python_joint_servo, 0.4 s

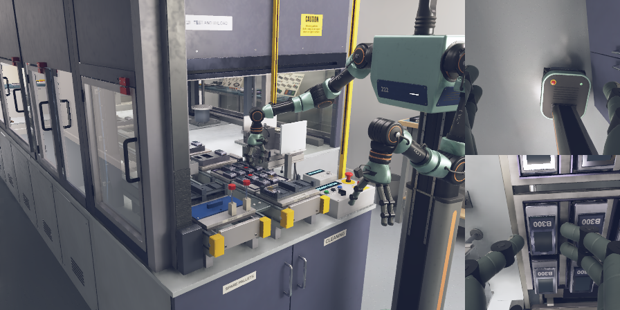R joints 0 53 66 56 -76 -35, 381 -619 202, 0 0 -100, 96 27 0, 38, tips 0 -28 145, 12 27 146, -12 27 146. L joints 2 -2 120 -3 -114 89, 427 230 310, 13 1 -99, 2 -100 0, 126, tips 0 75 145, 12 -74 147, -12 -74 147. Torso joints 931. Base. Camera 1206 1063 798, -37 -88 -29, -92 39 0
right.servo_j([0.005, 0.930, 1.156, 0.974, -1.329, -0.611])
right.gripper.move(0.038)
right.move_thumb(0.000, -0.028, 0.145)
right.move_index(0.012, 0.027, 0.146)
right.move_middle(-0.012, 0.027, 0.146)
left.servo_j([0.036, -0.042, 2.092, -0.051, -1.996, 1.561])
left.gripper.move(0.126)
left.move_thumb(0.000, 0.075, 0.145)
left.move_index(0.012, -0.074, 0.147)
left.move_middle(-0.012, -0.074, 0.147)
torso.move(0.931)
base.move(0.000, 0.000, 0.000)

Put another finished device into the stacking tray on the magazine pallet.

right.servo_j([0.027, 0.892, 1.121, 0.927, -1.317, -0.626])
right.move_index(0.012, 0.026, 0.146)
right.move_middle(-0.012, 0.026, 0.146)
